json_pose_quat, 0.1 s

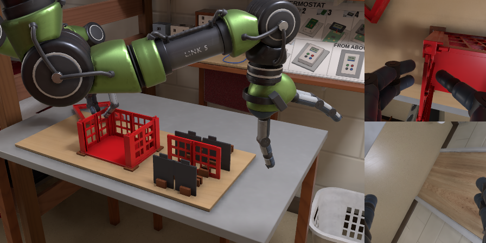R 592 -319 279, 59 -11 -80, 79 -15 60, 126, tips 0 -75 146, 12 74 147, -12 74 147. L 344 344 120, -15 13 -98, 59 -78 -19, 27, tips 0 22 145, 12 -21 146, -12 -21 146. Base. Camera 122 -867 626, 35 84 -41, 92 -39 -1
{"right": {"position": [0.592, -0.319, 0.279], "rotation": [0.243, 0.732, 0.604, 0.202], "gripper": 0.126, "thumb": [0.000, -0.075, 0.146], "index": [0.012, 0.074, 0.147], "middle": [-0.012, 0.074, 0.147]}, "left": {"position": [0.344, 0.344, 0.120], "rotation": [0.085, -0.943, -0.317, 0.052], "gripper": 0.027, "thumb": [0.000, 0.022, 0.145], "index": [0.012, -0.021, 0.146], "middle": [-0.012, -0.021, 0.146]}, "base": [0.000, 0.000, 0.000]}

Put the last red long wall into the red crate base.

{"left": {"position": [0.346, 0.342, 0.136], "rotation": [0.085, -0.945, -0.313, 0.052], "thumb": [0.000, 0.023, 0.146], "index": [0.012, -0.022, 0.146], "middle": [-0.012, -0.022, 0.146]}}
